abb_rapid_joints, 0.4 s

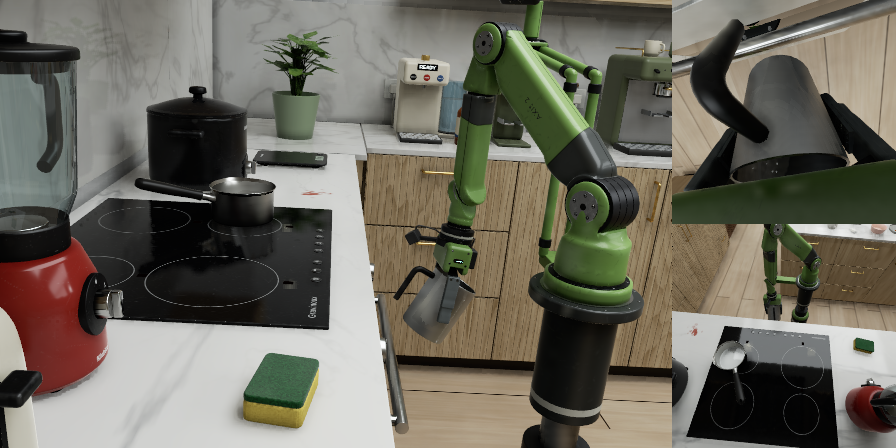R joints 58 44 135 81 11 35, 184 -215 798, 14 9 -99, 3 -100 -9, 91. Camera 411 912 1311, -1 -95 -30, -100 0 5
MoveAbsJ [57.6,43.7,135.3,80.9,11.3,34.8], vmax, fine, tool0;
g_MoveTo 91.4;

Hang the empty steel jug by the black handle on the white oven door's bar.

MoveAbsJ [57.6,49.0,136.0,116.4,14.5,2.6], vmax, fine, tool0;
g_MoveTo 78.0;
